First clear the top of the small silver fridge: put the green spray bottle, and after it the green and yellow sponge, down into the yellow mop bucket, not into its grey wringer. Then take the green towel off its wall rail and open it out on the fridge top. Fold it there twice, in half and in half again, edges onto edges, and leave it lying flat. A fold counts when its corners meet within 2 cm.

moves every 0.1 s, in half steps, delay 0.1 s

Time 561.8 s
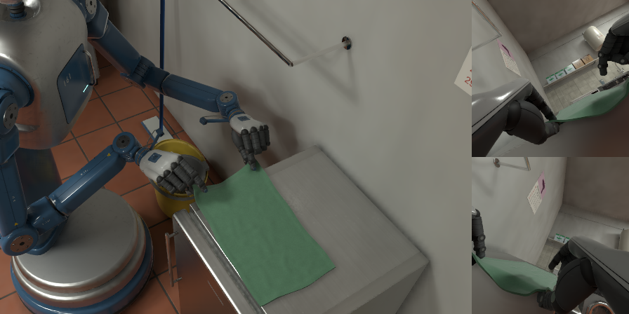C548 R483821499573555459535419453038t521525677i521607678m509561606r486557594l470556585e342843470 L528825529527554420471583547000t522448677i524427678m509436589r485439579l469441573e416831653

R498518501502498499500
R498524501
R498522501
R500522503
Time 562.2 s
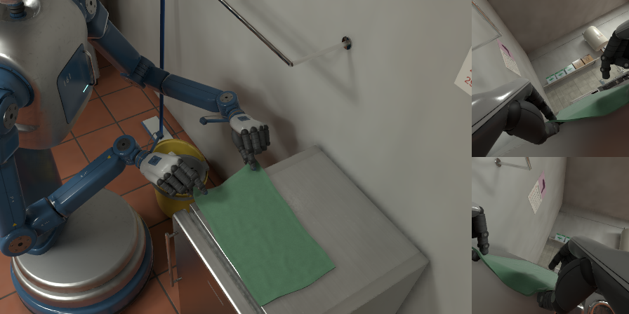C548 R483825499573555460535419453038t521525677i521607678m509561606r486557594l470556585e341843469 L528825529527554420471583547000t522448677i524427678m509436589r485439579l469441573e416831653

R500520503
R502520503
R502516503
R504516502
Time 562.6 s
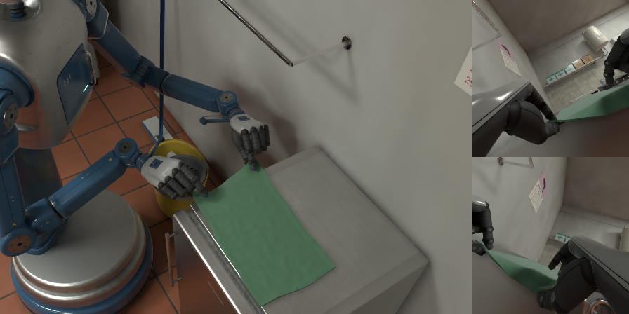C548 R484829500573555460535419453038t521525677i521607678m509561606r486557594l470556585e340843469 L528825529527554420471583547000t522448677i524427678m509436589r485439579l469441573e416831653

R503514500
R500508500
hold
hold
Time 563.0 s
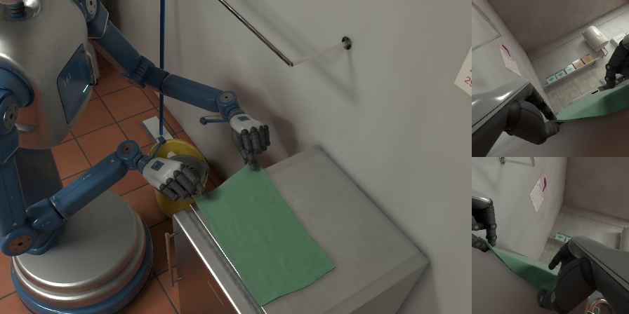C548 R484832500573555460535419453038t521525677i521607678m509561606r486557594l470556585e341843469 L528825529527554420471583547000t522448677i524427678m509436589r485439579l469441573e416831653

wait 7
R499500498
R499502498
R499502498
R497502500
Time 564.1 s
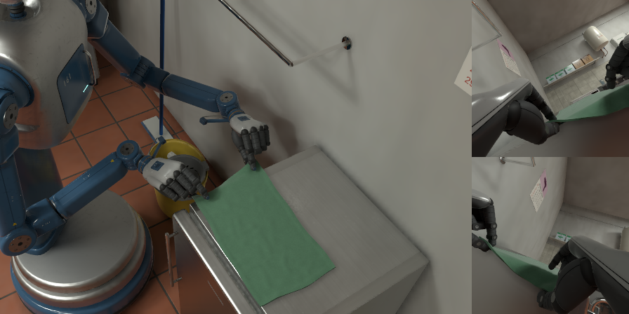C548 R484832500573555460535419453038t521525677i521607678m509561606r486557594l470556585e340843469 L528825529527554420471583547000t522448677i524427678m509436589r485439579l469441573e416831653

R497502500
R499502498
R503502493
R506502488
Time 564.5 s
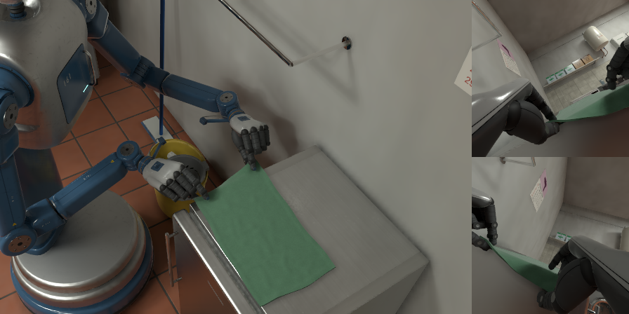C548 R484833500573555460535419453038t521525677i521607678m509561606r486557594l470556585e340843469 L528825529527554420471583547000t522448677i524427678m509436589r485439579l469441573e416831653

R507502485
R505502486
R503502488
R505502489
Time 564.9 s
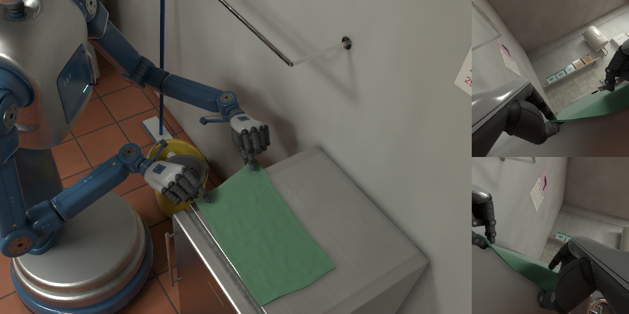C548 R486834498573555460535419453038t521525677i521607678m509561606r486557594l470556585e341843468 L528825529527554420471583547000t522448677i524427678m509436589r485439579l469441573e416831653

R503502493
hold
hold
Ri500499499
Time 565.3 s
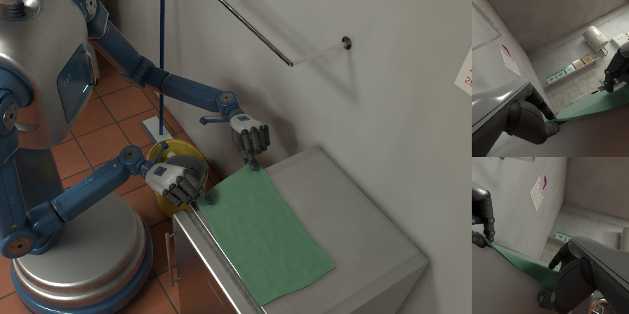C548 R487834497573555460535419453038t521525677i521608678m509561606r486557594l470556585e341843467 L528825529527554420471583547000t522448677i524427678m509436589r485439579l469441573e416831653

hold
hold
hold
Ri500498500
hold
hold
hold
Ri500498500
hold
Ri500497501
hold
hold
hold
Ri500497499
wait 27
Ri500497499
hold
hold
hold
hold
Ri500497500
hold
hold
hold
hold
Ri501497500
hold
hold
Ri500497501
hold
hold
hold
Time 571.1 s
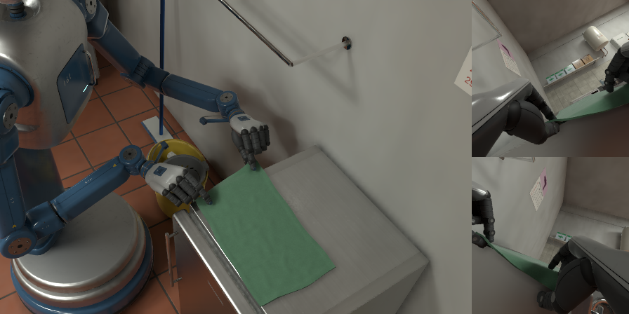C548 R487834497573555460535419453038t521525677i522607678m509561606r486557594l470556585e341843467 L528825529527554420471583547000t522448677i524427678m509436589r485439579l469441573e416831653

Ri500497499
hold
hold
hold
hold
hold
hold
hold
Ri499498499
hold
hold
hold
hold
Ri501497500
hold
hold
hold
Ri500497500
hold
hold
hold
Ri500497500
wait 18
Ri501498500
hold
hold
hold
hold
hold
Ri500497500
hold
hold
hold
Ri499498500
hold
hold
hold
Ri500497499
hold
hold
hold
hold
hold
hold
Ri501497500
hold
hold
hold
hold
hold
hold
Ri500497500
hold
hold
hold
Ri500497500
hold
hold
hold
hold
hold
hold
hold
hold
hold
hold
hold
hold
hold
Ri499498499
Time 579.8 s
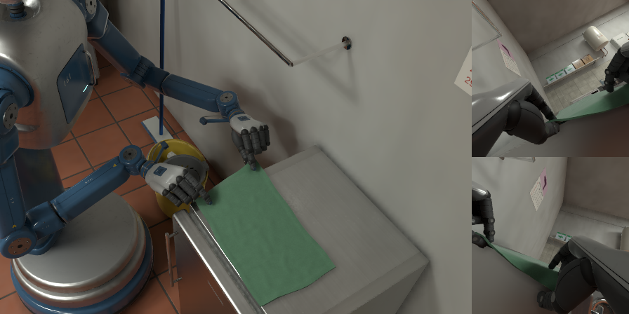C548 R487834497573555460535419453038t521525677i521607678m509561606r486557594l470556585e341843467 L528825529527554420471583547000t522448677i524427678m509436589r485439579l469441573e416831653

hold
hold
hold
Ri500497500
Ri501497500
hold
hold
Ri500497500
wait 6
Ri501498500
R499502498
hold
hold
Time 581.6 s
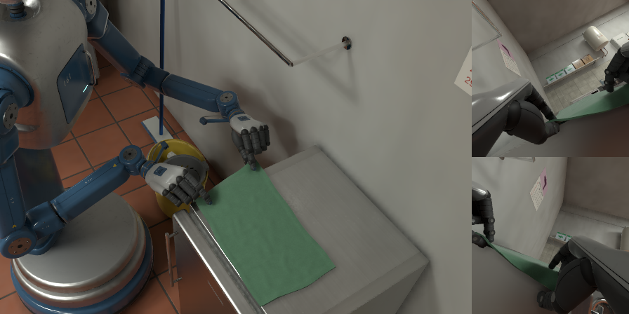C548 R487834497573555460535419453038t521525677i522607678m509561606r486557594l470556585e341843467 L528825529527554420471583547000t522448677i524427678m509436589r485439579l469441573e416831653

R499502498i500497500
R499500496504500502500
R501498494508500504500
R503496493513500511500i499496500
R504496492518500514500
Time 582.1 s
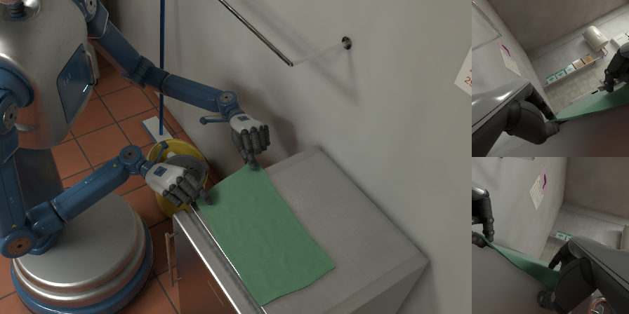C548 R487834496573556461536420452038t521525677i522608678m509561606r486557594l470556585e341843468 L528825529527554420471583547000t522448677i524427678m509436589r485439579l469441573e416831653

R505494489522500516500
R505496486522500516500i500495500
R503500488518500514500
R503502490514500512500i500494500
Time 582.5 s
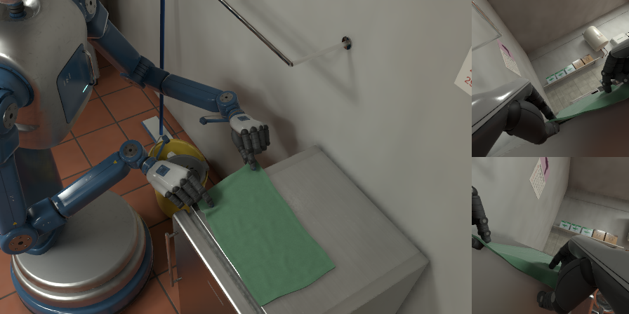C548 R487833495568566468543429443038t521525677i521609678m509561606r486557594l470556585e342844471 L528825529527554420471583547000t522448677i524427678m509436589r485439579l469441573e416831653

hold
Ri500493499
Ri500492499
hold
hold
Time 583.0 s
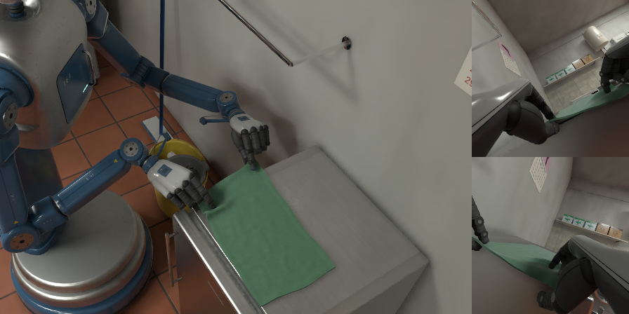C548 R488833495564572473546436439039t521525677i521609678m509561606r486557594l470556585e343844473 L528825529527554420471583547000t522448677i524427678m509436589r485439579l469441573e416831653

Ri500491499
hold
hold
Ri501490499
hold
hold
Ri500490499
hold
Ri500489499
hold
hold
hold
hold
Ri501488499
hold
hold
hold
hold
Ri500488498
hold
Ri500487498
hold
hold
Ri501487499
hold
hold
hold
hold
hold
hold
hold
hold
hold
Ri501486498
hold
hold
R497510500
hold
hold
hold
hold
hold
hold
hold
hold
hold
hold
hold
hold
hold
Ri500486498
hold
hold
Ri501486498
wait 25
Ri502486498
hold
hold
Ri501486498
hold
Ri500486498
hold
hold
hold
hold
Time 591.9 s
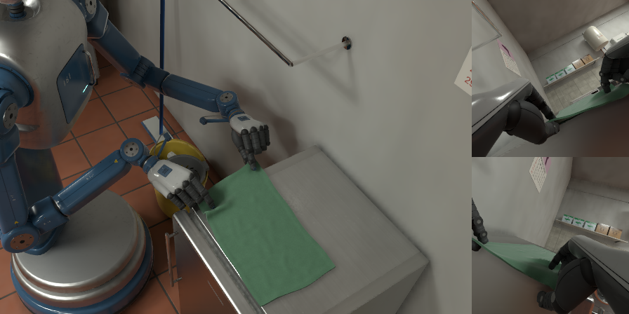C548 R488832494564572473546435439038t521525677i521607678m509561606r486557594l470556585e343844473 L528825529527554420471583547000t523447677i524427678m509436589r485439579l469441573e416831653

hold
R495510504496500498500e509498479
R494510505490502493500e508496470
R491508504483502487500e503496473
R489506505479502485500
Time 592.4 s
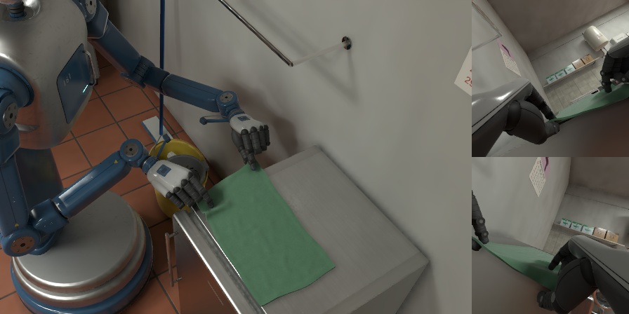C548 R488832494567567468543430442036t521525677i521604678m509561606r486557594l470556585e344843469 L528825529527554420471583547000t523447677i524427678m509436589r485439579l469441573e416831653

R490504507481500487500i500491499
R494504505486500491500i500494499
R497502502494500495500i500498500
R497502500498500497500i500499500
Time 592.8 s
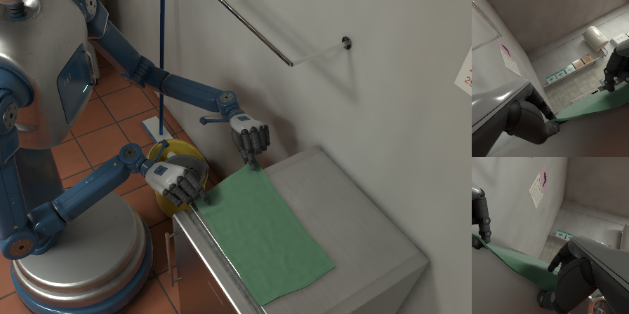C548 R487832495572557460536420452033t521525677i522599677m509561605r486557594l470556585e343843466 L528825529527554420471583547000t523447677i524427678m509436589r485439579l469441573e416831653

R497500500i500501500
Ri500502500
Ri500504500
Ri500504500
Ri500504500
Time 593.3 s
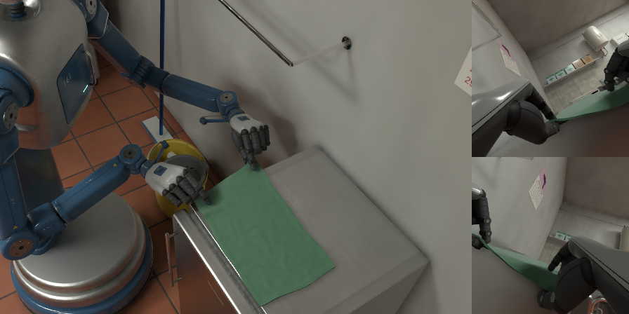C548 R487833495573556460535420452035t521526677i522601677m509561606r486557594l470556585e343843466 L528825529527554420471583547000t523447677i524427678m509436589r485439579l469441573e416831653

Ri500504501
hold
hold
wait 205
R498488501
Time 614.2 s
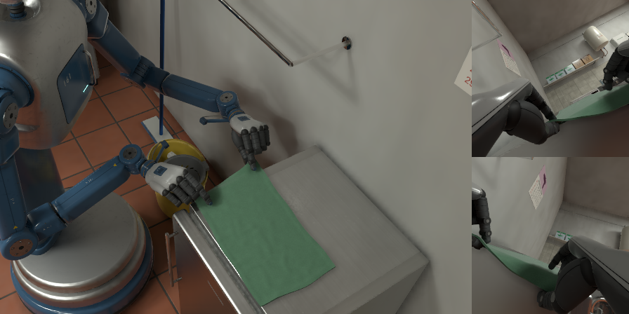C548 R487833495572556460535420452038t522526677i522607678m509561606r486557594l470556585e343843466 L528825529527554420471583547000t523447677i524427678m509436589r485439579l469441573e416831653

R501478504
R499470506
R498470504
R496472505
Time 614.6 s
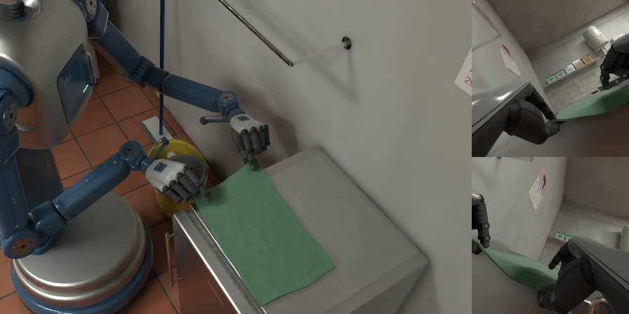C548 R487829496572556460536420452038t522526677i522607678m509561606r486557594l470556585e343843467 L528825529527554420471583547000t523447677i524427678m509436589r485439579l469441573e416831653

R493474507
R491474509
R490476510
R491478509
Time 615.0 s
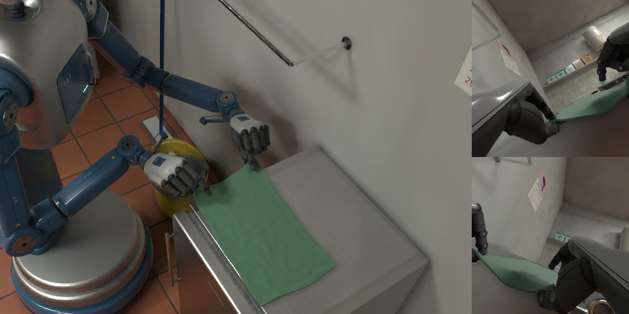C548 R486824498572556460536420452038t522526677i522607678m509561606r486557594l470556585e344843469 L528825529527554420471583547000t523447677i524427678m509436589r485439579l469441573e416831653

R491480509
R494486505
R497494502
hold
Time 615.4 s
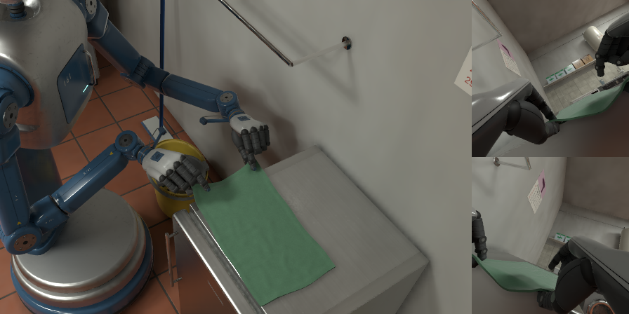C548 R485820499572556460536420452038t522526677i522607678m509561606r486557594l470556585e344844471 L528825529527554420471583547000t523447677i524427678m509436589r485439579l469441573e416831653

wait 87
R497500500t500503500i500498500
R497502500t500506500i500494500
R497504502e505500494
Rt500505500i500494500
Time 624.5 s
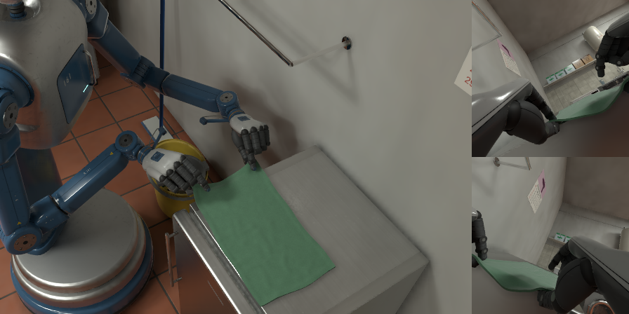C548 R485821500572556460535420452034t521528677i522605678m509561606r486557594l470556585e344844471 L528825529527554420471583547000t523447677i524427678m509436589r485439579l469441573e416831653

R497502502t500504500i500494500
R497502500t500504500i500494500
R496502501t500504500i499494500
R496502501t500504500i499494500
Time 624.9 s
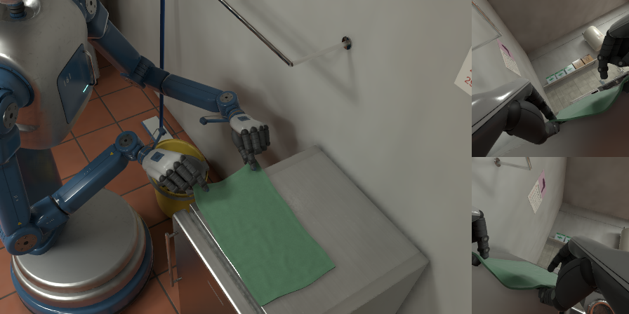C548 R485822500573556460535420452024t521534677i522597678m509561606r486557594l470556585e344844470 L528825529527554420471583547000t523447677i524427678m509436589r485439579l469441573e416831653

R496502501t500504500i500494500
R498504501t500504500i501493500
R498502501t500505500i501493500
R497502502t500505500i501493500
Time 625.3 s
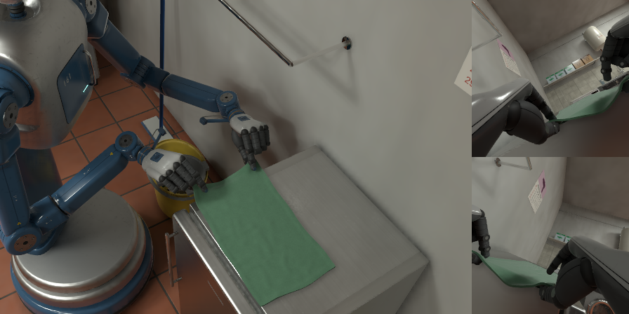C548 R484822501573556460535420452017t522538677i522591679m509561606r486557594l470556585e344844471 L528825529527554420471583547000t523447677i524427678m509436589r485439579l469441573e416831653

R496502501t499505500i500493500
R496504501t499505500i500493500
R496502501t500505500i501493500
R497502502t500505500i501493500
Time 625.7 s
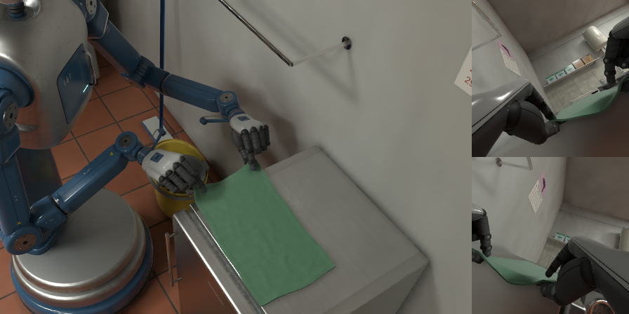C548 R484823501573556460535420452005t521545677i522581679m509561606r486557594l470556585e344844471 L528825529527554420471583547000t523447677i524427678m509436589r485439579l469441573e416831653

R497502502t500505500i501493499
R497504502t500505500i501493498
Rt500506500
R497504500t500506500
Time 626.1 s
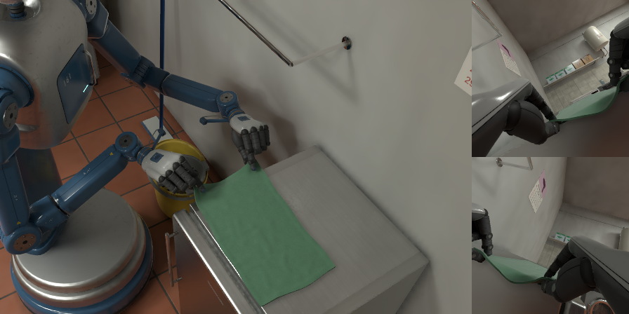C548 R484824502573556460535420452000t521550677i524573678m509561606r486557594l470556585e343844471 L528825529527554420471583547000t523447677i524427678m509436589r485439579l469441573e416831653

R497504500t500507499
R497504502t501508497i501493498m500500499
Rt502518494i503482494m500500496r500500496l500500497
Rt503528489i505473488m500499495l501500496
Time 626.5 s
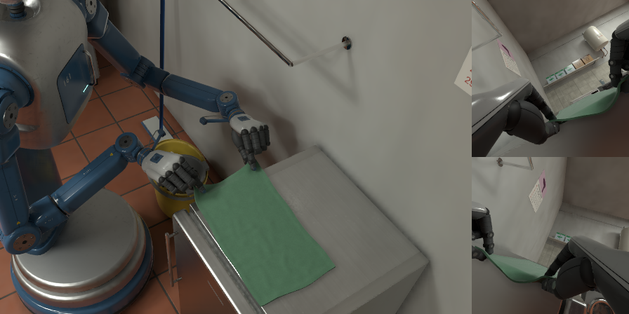C548 R484825502573556460535420452000t521553677i524575679m509561605r486557594l470556585e343844471 L528825529527554420471583547000t523447677i524427678m509436589r485439579l469441573e416831653

Rt503531488i505472487m500500495r500500496
Ri505472488m500500495r500500496l501501496
Rm500500495r500500496
Rm500500496r500501496l501501497
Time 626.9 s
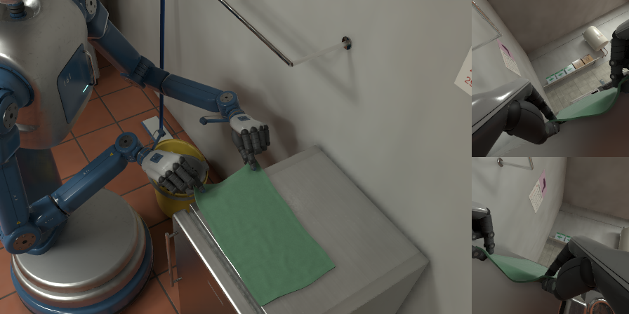C548 R484825502572556460535420452000t521553677i524573678m509561599r486557589l470556580e343844471 L528825529527554420471583547000t523447677i524427678m509436589r485439579l469441573e416831653

Rt503532488m500500496r500501496l500501497
Rm500500496r500501496l500501497
Rm500500496r499501496l500501497
Rm500501497l500501497
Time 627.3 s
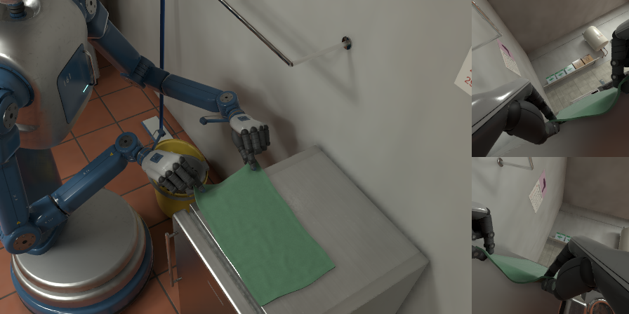C548 R484825502572556460535420452000t521552677i524572678m509561593r486558583l470558576e343844471 L528825529527554420471583547000t523447677i524427678m509436589r485439579l469441573e416831653

Rm500502498r499502498
Rm500502498r500502498l500501498
hold
Rm500501499r500502499
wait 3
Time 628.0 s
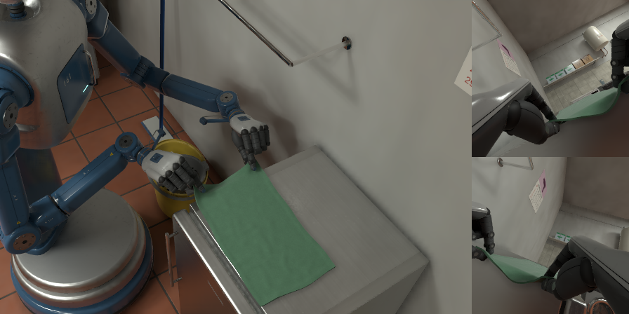C548 R484825502572556460535420452000t521552677i524572678m509564589r486561579l469559572e343844471 L528825529527554420471583547000t523447677i524427678m509436589r485439579l469441573e416831653

hold
R497478490503502500500 L499476491502502503500e530480521
R498456477504504502500e515502504 L497454482506504508500e554462537
R499440468505506504500e540500484 L500438476509504509500e572448545
R499438464505508504500e548498475 L498440470509504509500
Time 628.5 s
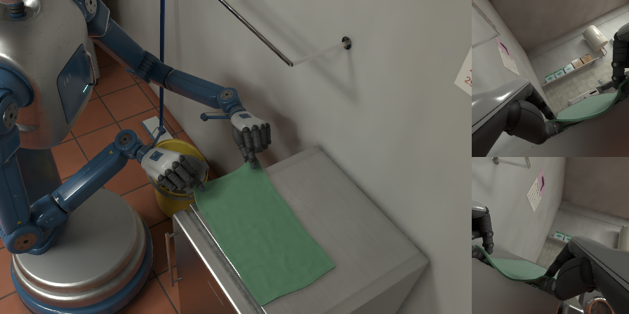C548 R484822500572557460535421451000t521552677i524572678m509564589r486561579l469559572e344844472 L528821527524556421469582549000t523447677i524427678m509436589r485439579l469441573e421827657

R498442452e536496474 L497442458506502508500
R497450441500506500500e513498481 L495448445505502506500
R495460427497506500500e492498481 L492456431
R494468423495504496500 L493462421500498500500
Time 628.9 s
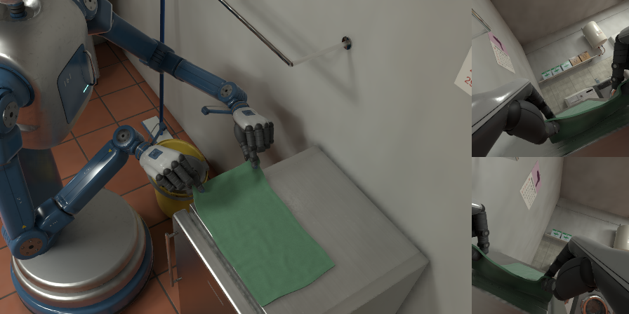C548 R483810490569559458534422447000t521552677i524572678m509564589r486561579l469559572e350843467 L527810518519562424465577553000t523447677i524427678m509436589r485439579l469441573e435818662

R493474419494504495500 L492470417
R492476417494504495500 L492474414499496498500
R492478417492502496500e486482433 L492474414498496497500
R493478419492502496500e486478426 L491476415498496497500
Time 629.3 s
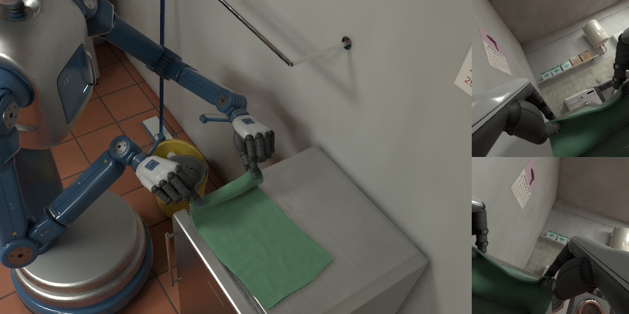C548 R483804473569556454532420449000t521552677i524572678m509564589r486561579l469559572e346841458 L527804501520561424465577553000t523447677i524427678m509436589r485439579l469441573e442817652

R495478417493502493500e486476429 L494474416498496497500
R494478420494504495500e484476437 L495476417499496498500
R494482433495502496500e487478448 L494480430499496498500
R494484450495502496500e491482460 L494482447
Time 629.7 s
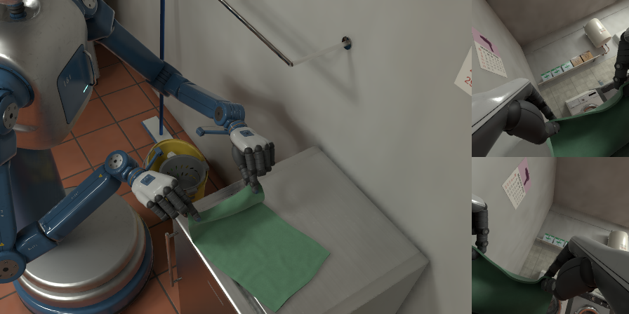C548 R482800456570552451529417453000t521552677i524572678m509564589r486561579l469559572e342837443 L526800484522560423464578551000t523447677i524427678m509436589r485439579l469441573e444823634

R496492474 L495490472
hold
L498498501
hold
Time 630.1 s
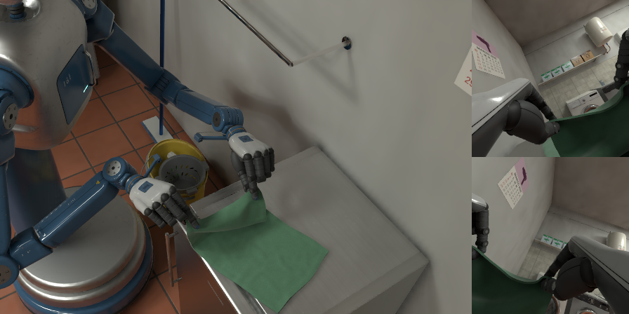C548 R482799451570550450528416454000t521552677i524572678m509564589r486561579l469559572e340834437 L525799479523560423464578551000t523447677i524427678m509436589r485439579l469441573e443825626

hold
hold
L498498504
R500496503
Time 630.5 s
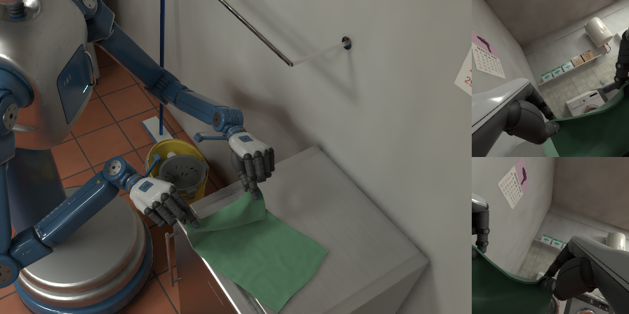C548 R482799451570550450527415454000t521552677i524572678m509564589r486561579l469559572e340834438 L525799479523560423464579551000t523447677i524427678m509436589r485439579l469441573e443825625

L498498504
R498498504
hold
hold
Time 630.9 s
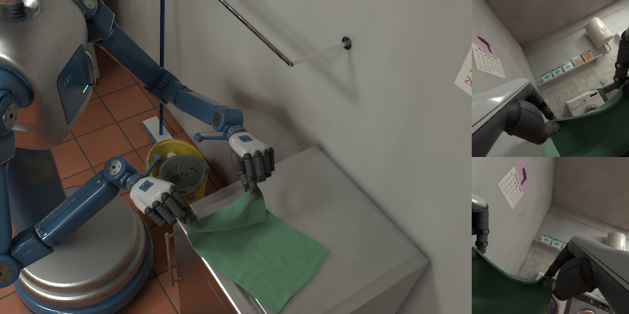C548 R482799451570550450527415454000t521552677i524572678m509564589r486561579l469559572e341834438 L525799479523560423464579551000t523447677i524427678m509436589r485439579l469441573e443825626

hold
hold
hold
hold
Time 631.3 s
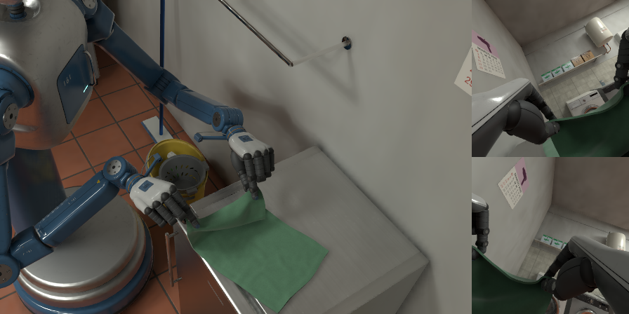C548 R482799451570550450527415454000t521552677i524572678m509564589r486561579l469559572e341834438 L525799479523560423464579551000t523447677i524427678m509436589r485439579l469441573e443825626

hold
hold
hold
hold
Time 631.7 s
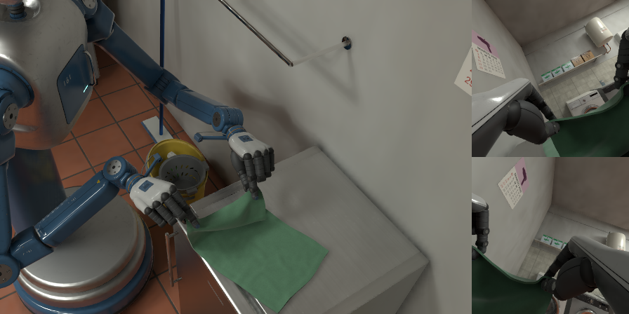C548 R482799451570550450527415454000t521552677i524572678m509564589r486561579l469559572e341834438 L525799479523560423464579551000t523447677i524427678m509436589r485439579l469441573e443825626

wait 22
R498496501
R498492501 L498492501
R498484501e506488501 L498484501e500488497
R498476501e503476500 L498474501e499476498
R498466501e503464500 L497466502e500464500
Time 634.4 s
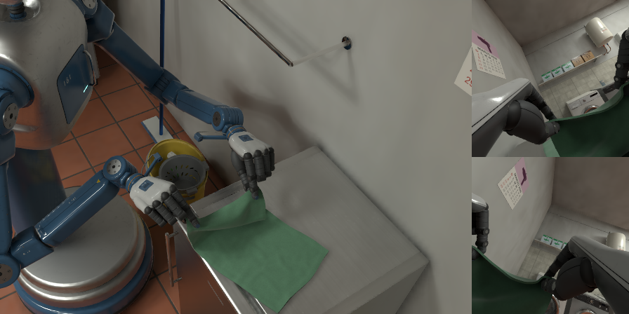C548 R482798451570550450527416454000t521552677i524572678m509564589r486561579l469559572e341834438 L525798479523560423464579551000t523447677i524427678m509436589r485439579l469441573e443825625

R497460502e506460501 L497458502e503458500
R498450504e508458501 L498450501e504454499
R500442503e510458503 L498442501e505452496
R498444501e510458503 L498444501e505452496
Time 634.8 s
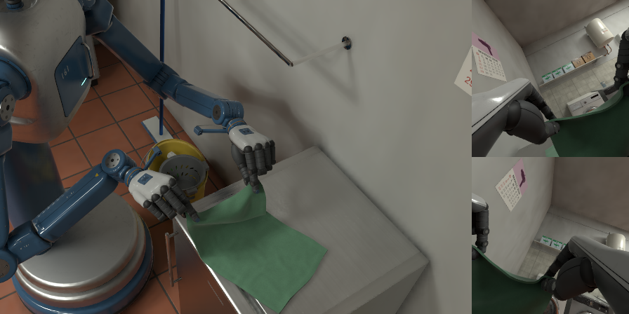C548 R482790451570550450527415454000t521552677i524572678m509564589r486561579l469559572e341826438 L525790479523560423464579550000t523447677i524427678m509436589r485439579l469441573e443817625

R498450501e506456501 L498450501e504454499
R497454502e503456500 L498454501e503454500
R497454502e503456500 L497454502e503454500
R497456502e503456500 L497456502e501456502
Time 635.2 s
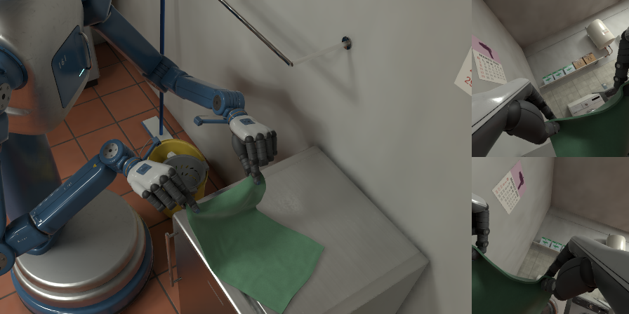C548 R482779451570550450527416454000t521552677i524572678m509564589r486561579l469559572e342817438 L525779479523560423464579551000t523447677i524427678m509436589r485439579l469441573e443808625

R498456501e504456499 L497456502e503456500
R498456501e504456499 L498454501e503454500
R498452501e506456501 L498452501e504454499
R497454502e504458502 L500454503e503454500
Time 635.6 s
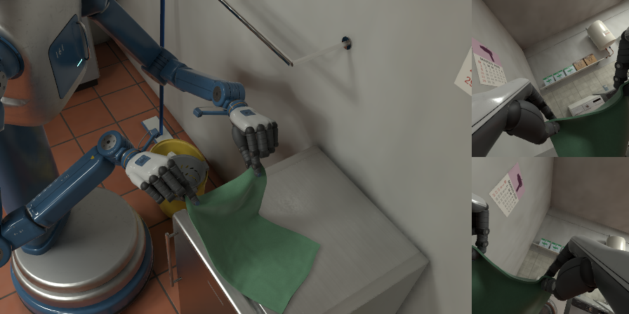C548 R482771451570550450527415454000t521552677i524572678m509564589r486561579l469559572e341808438 L525771479523560423464579551000t523447677i524427678m509436589r485439579l469441573e443799625

R497456502e504458502 L498456504e503456500
R498458501e504458499 L497456502e503456500
R498454501e507458500 L498454501e504456499
R498454501e506458501 L498454501e504456499
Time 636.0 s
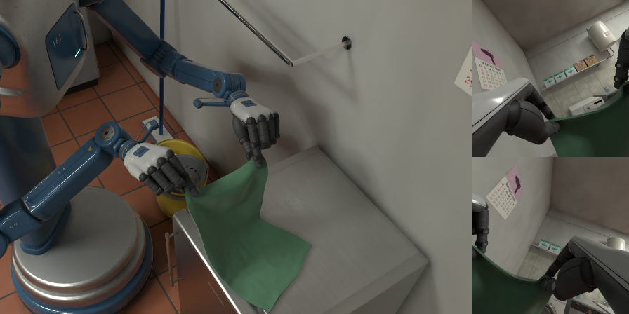C548 R482762451570550450527416454000t521552677i524572678m509564589r486561579l469559572e341799438 L525762479523560423464579551000t523447677i524427678m509436589r485439579l469441573e443790625

R498456504e504458502 L498456501e503454500
R498456504e504456502 L497456502e503454500
R497454502e506456501 L497454502e503454500
R498454501e504456499 L497454502e503454500
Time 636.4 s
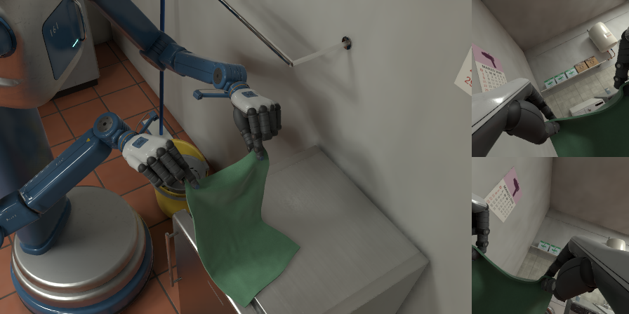C548 R482753451570550450527416454000t521552677i524572678m509564589r486561579l469559572e341791438 L525753479523560423464579551000t523447677i524427678m509436589r485439579l469441573e443781625

R498452501e506456501 L498452501e504452499
R498452501e506456501 L498452501e504452499
R497454502e504456499 L498452501e504454499
R497456502e504456499 L497454502e503454500
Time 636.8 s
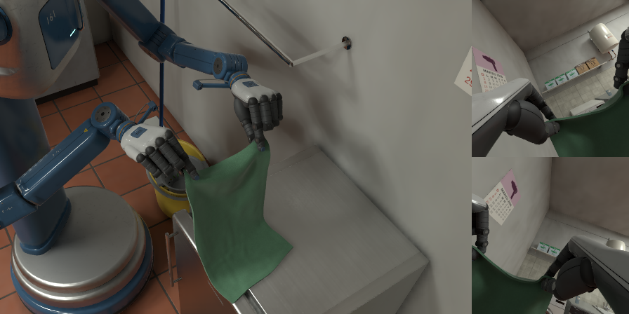C548 R482744451570550450527416454000t521552677i524572678m509564589r486561579l469559572e341781438 L525744479523560423464579551000t523447677i524427678m509436589r485439579l469441573e443772625

R497454502e506456501 L497454502e503454500
R498456501e506456501 L497456502e504454502
R498462501e503456500 L497462502e502454503
R500470503e500460500 L500470503e501458504
